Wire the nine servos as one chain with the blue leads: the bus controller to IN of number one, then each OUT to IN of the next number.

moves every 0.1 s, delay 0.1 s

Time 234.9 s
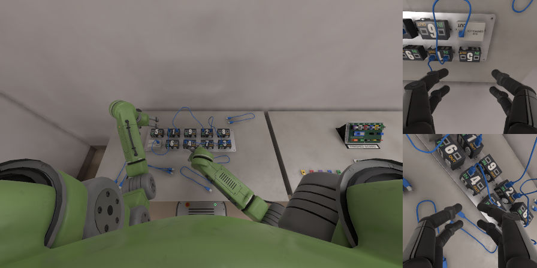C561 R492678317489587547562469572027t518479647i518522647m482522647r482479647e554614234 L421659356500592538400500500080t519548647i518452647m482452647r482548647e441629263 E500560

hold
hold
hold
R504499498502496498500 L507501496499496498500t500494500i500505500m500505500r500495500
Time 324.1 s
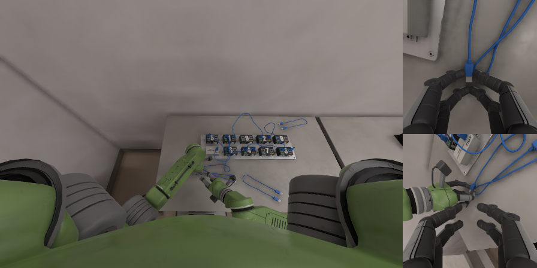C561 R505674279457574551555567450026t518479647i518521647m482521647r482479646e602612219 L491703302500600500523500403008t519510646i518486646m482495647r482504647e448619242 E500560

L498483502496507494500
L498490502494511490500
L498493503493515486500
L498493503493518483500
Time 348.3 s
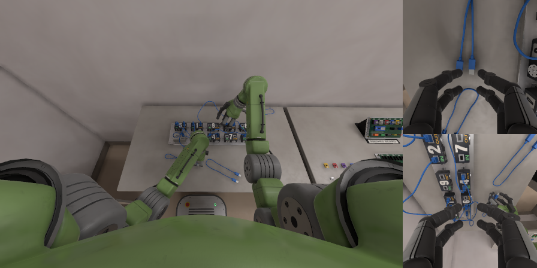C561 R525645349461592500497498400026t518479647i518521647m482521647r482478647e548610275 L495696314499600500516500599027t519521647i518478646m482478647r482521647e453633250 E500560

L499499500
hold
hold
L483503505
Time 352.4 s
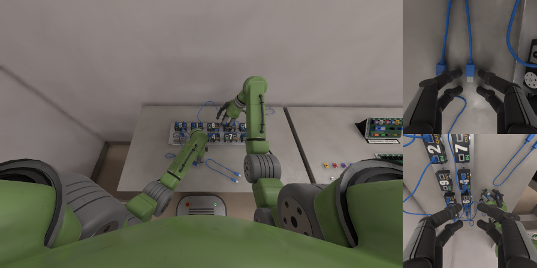C561 R525645349461592500497498400026t518479647i518521647m482521647r482478647e548610275 L496704322503600499513500599027t519521647i518478646m482479646r482521646e456634256 E500560

Lt500495500m500505500
Lt500495500i500505500m500505500r500495500
Lt500495500i500505500m500505500r500495500
Lt500495500i500505500m500505500r500495500
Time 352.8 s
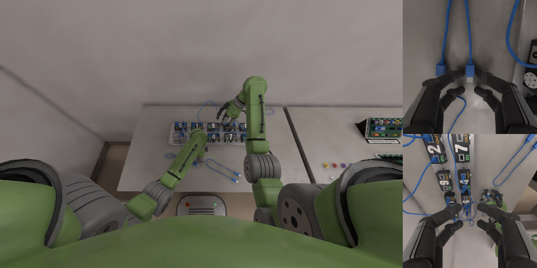C561 R525645349461592500497498400026t518479647i518521647m482521647r482478647e548610275 L496704322503600499514500599018t519517647i518483646m482483646r482517646e456634255 E500560

Lt500499500i500501500m500505500r500495500
Lm500505500r500495500
Li500500499m500505500r500495500
Lm500505500r500495500
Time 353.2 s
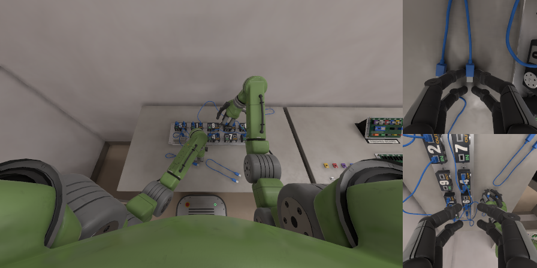C561 R525645349461592500497498400026t518479647i518521647m482521647r482478647e548610275 L496703322503600500514500599013t519514647i518485647m482490647r482510647e456634256 E500560

Lm500505500r500495500
Lt500488494i500517493m500515492r500485492
Lt500476487i500533482m500530480r500470480
Lt500469481i500543471m500539468r500461468
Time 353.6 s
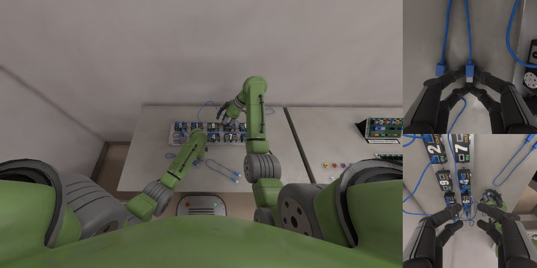C561 R525645349461592500497498400026t518479647i518521647m482521647r482478647e548610275 L496704322503600499514500599012t519513647i518486646m482494647r482506647e456634255 E500560

Lm500538470
Li500541472r500462470
Lr500463471
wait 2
L500489500500498500500
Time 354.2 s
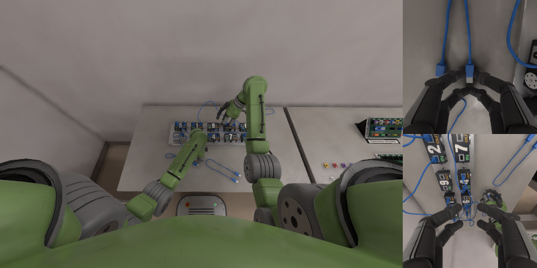C561 R525645349461592500497498400026t518479647i518521647m482521647r482478647e548610275 L496704322503600499513500599008t519511645i518487645m482495645r482504645e456634255 E500560

L500479500499496499500
L499481501497491497500
L498487502495485496500
L496488503492479495500
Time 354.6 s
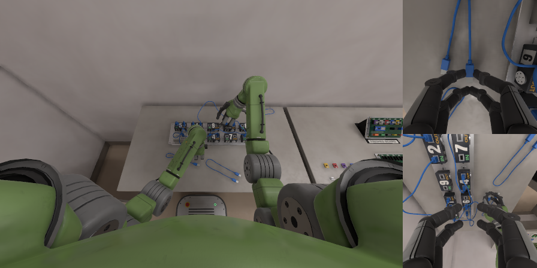C561 R525645349461592500497498400026t518479647i518521647m482521647r482478647e548610275 L496697322506600497503503600008t519511645i518487645m482495645r482504645e456632256 E500560

L493487503490475494500
L490488503489474495500e498495510
L488490502488474496500e497496510
L487491502487474496500
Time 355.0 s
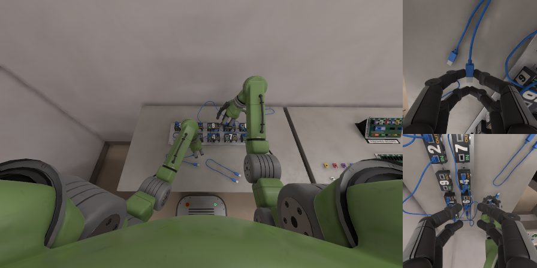C561 R525645349461592500497498400026t518479647i518521647m482521647r482478647e548610275 L493692324517598486468518593008t519511645i518487645m482495645r482504645e455630259 E500560

L486492501487474497500
L484494500486474498500
R498500498 L483495500485475499500
R492503493503498500500 L484496500484476499500
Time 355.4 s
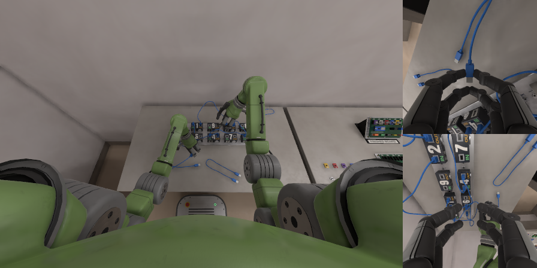C561 R525646349461592500497498400026t518479647i518521647m482521647r482478647e548610275 L487689324528593475436537568008t519511645i518487645m482495645r482504645e453627263 E500560

R483508486507495500500 L484497499484476500500
R471514477512491501500 L484498498485479501500
R463518469515489501500 L485498498486482501500
R459521466516488500500 L487498498486483501500
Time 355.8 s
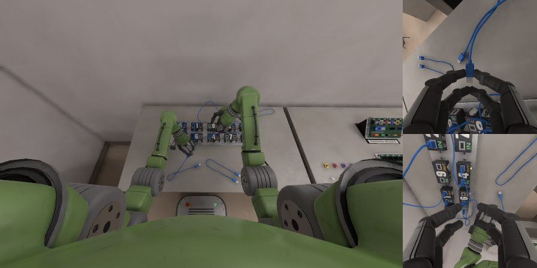C561 R516650342460591508506511401026t518479647i518521647m482521647r482478647e546616267 L480688324538586466419549533008t519511645i518487645m482495645r482504645e451624268 E500560

R458522466517487499500 L487499498486483502500
R459522467517488499500 L487499498485484502500
R460522468517488499500 L487499498485484502500
R459523468517488499500 L488499498485484503500
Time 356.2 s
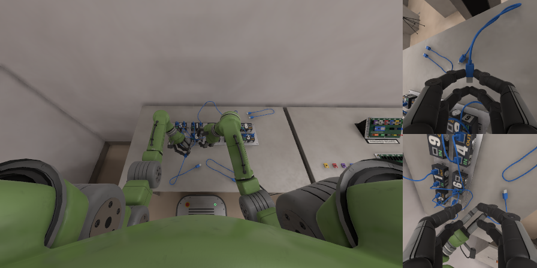C561 R498660329460588523524535410027t518479647i518521647m482521647r482478647e545628247 L475687323546578458414551500008t519511645i518487645m482495645r482504645e448620274 E500560

R459523468517488498500 L488499496485485504500
R459523467518488497500 L488499496485486504500
R459523467518489497500 L488499496485487503500
R460524468517489496500 L490499496486489503500
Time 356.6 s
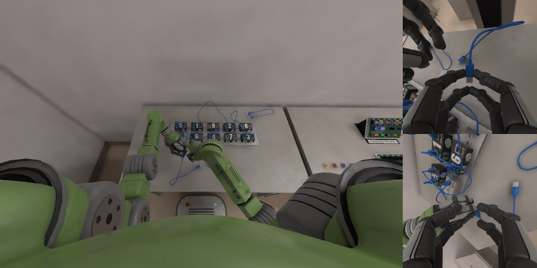C561 R480670316459583539542555428027t518479647i518521647m482521647r482478647e552633234 L470687322552571452415543470008t519511645i518487645m482495645r482504645e445616279 E500560

R461524470517490496500 L492499497489491503500
R469518476513492497500
R478512483509494498500
R489507491 L500500499500500500500
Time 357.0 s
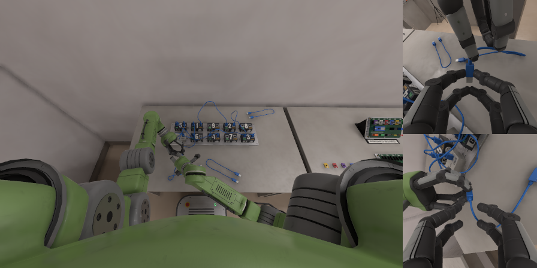C561 R465678305458575550554565447027t518479647i518521647m482521647r482478647e558635234 L467687321555566449418535456008t519511645i518487645m482495645r482504645e442613283 E500560

R496502496
hold
L501499499
hold
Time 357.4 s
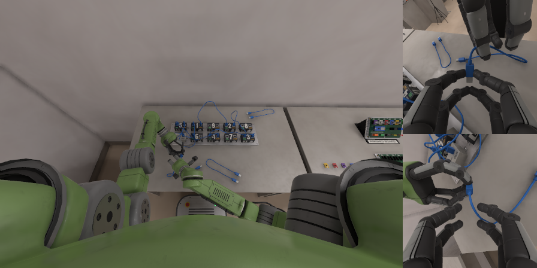C561 R463680304457574551555566450027t518479647i518521647m482521647r482478647e558636235 L467687321556566449418535456008t519511645i518487645m482495645r482504645e442614284 E500560

hold
hold
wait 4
L501499499
hold
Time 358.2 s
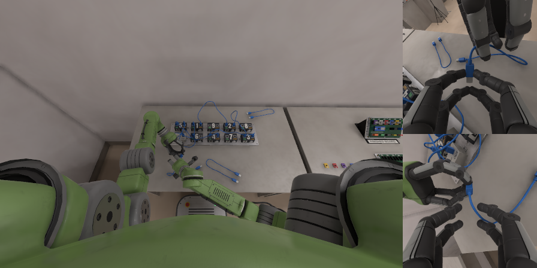C561 R463680304457575551555566449027t518479647i518521647m482521647r482478647e558636235 L467687321556566449418535456008t519511645i518487645m482495645r482504645e442613283 E500560

hold
hold
hold
hold
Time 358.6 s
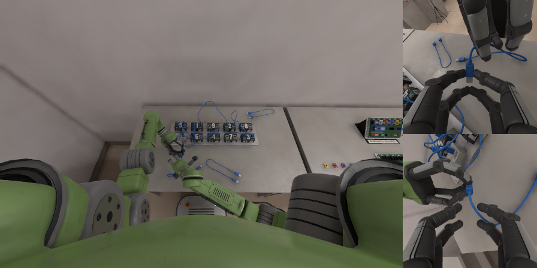C561 R463680304457575551555566449027t518479647i518521647m482521647r482478647e558636235 L467687321556566449418535456008t519511645i518487645m482495645r482504645e442613283 E500560

hold
hold
hold
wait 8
Lt500471483
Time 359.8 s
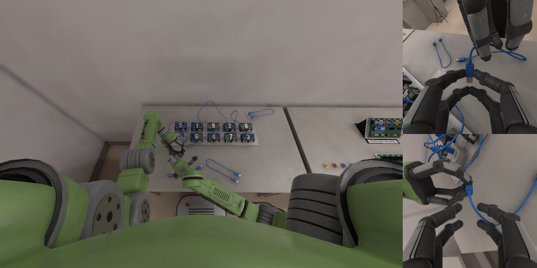C561 R463680304457575551555566449027t518479647i518521647m482521647r482478647e558636235 L467687321556566449418535456008t519511645i518487645m482495645r482504645e442613283 E500560

hold
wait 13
R503502505501501500500
R506504511
R507505514
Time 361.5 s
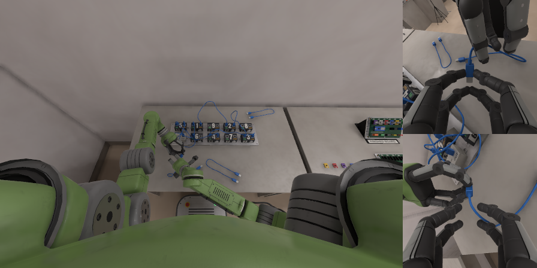C561 R464680306458574552555567449027t518479647i518521647m482521647r482478647e557636235 L467687321556566449418535456008t519511645i518487645m482495645r482504645e442613283 E500560

R506505513
R505504510
R504502507
R502500504
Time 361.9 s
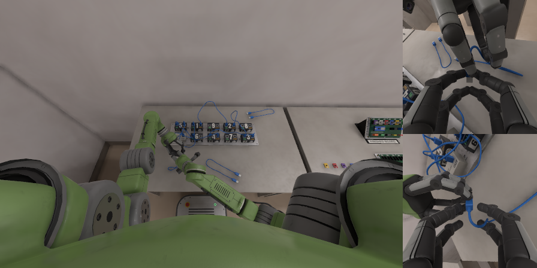C561 R466682311458574552555567449027t518479647i518521647m482522647r482478647e556636234 L467687321556566449418535456008t519511645i518487645m482495645r482504645e442613283 E500560

hold
hold
Rt500503500i500497500m500497500r500503500
Rt500505500i500495500m500495500r500505500
Rt500505500m500495500r500505500
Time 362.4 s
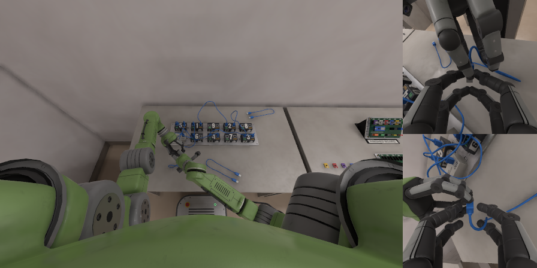C561 R466683312458574552555567449024t518480647i518520647m482521647r482479647e556636235 L467687321556566449418535456008t519511645i518487645m482495645r482504645e442613283 E500560

Rt500505500i500495500m500494500r500505500
Rt500505500i500495500m500494500r500505500
Rt500505500i500495500m500494500r500505500
Rt500505500i500495500m500494500r500505500
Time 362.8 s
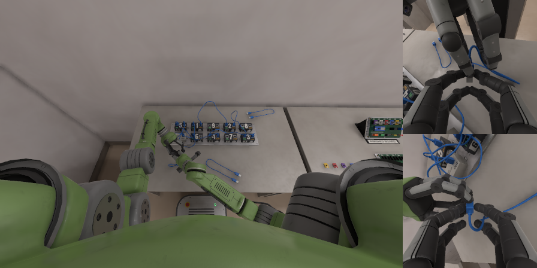C561 R466683312458574552555567449012t518487647i518515647m482515647r482485647e556636235 L467687321556566449418535456008t519511645i518487645m482495645r482504645e442613283 E500560

Rt500501500i500500499m500494500r500505500 Li501541471
Rm500494500r500505500
Rt500500499i500500499m500493499r500506499
Rm500493499r500506500
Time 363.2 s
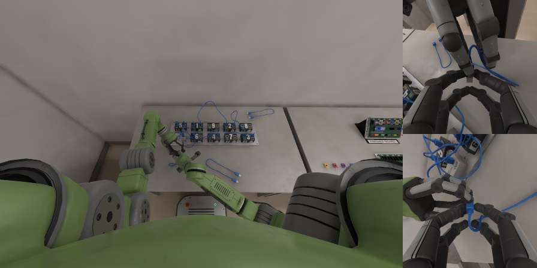C561 R466682312458574552555567449011t518487647i518515646m482509647r482491647e556636235 L467687321556566449418535456008t519511645i518487645m482495645r482504645e442613283 E500560

Ri500501500m500493499r500505500
Rm500493499r500505500
Ri500499500m500496499r500503499
Rt500513495i500482493m500480489r500520490
Rt500524487i500467482m500465475r500535476
Rt500531480i500458471m500456463r500544464
Rt500530481m500457464r500543465
